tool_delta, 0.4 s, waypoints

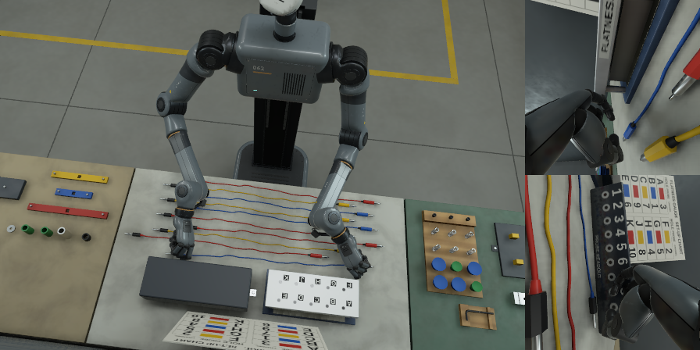R -266 1350 355, -56 70 -45, 45 -20 -87, 13, tips 17 26 108, 26 67 109, 6 44 75, -13 40 67. L 383 1354 317, 71 70 -8, -7 19 98, 13, tips 18 -26 107, 26 -66 109, 6 -44 75, -13 -40 67. Base. Camera 1394, 2 90 44, 100 -3 0

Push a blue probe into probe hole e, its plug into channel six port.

R502499504500500500499t500500500i500500500r500500500 L502501503500499501500t500501500i500499501m500500500r500500500 B500500500
